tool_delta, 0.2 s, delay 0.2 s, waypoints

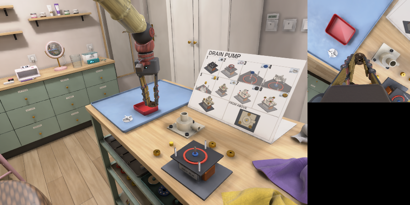R -46 349 789, 1 100 0, 96 -1 -27, 27. Camera 466, -4 42 91, 99 11 0

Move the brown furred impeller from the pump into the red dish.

R579441519500501501490
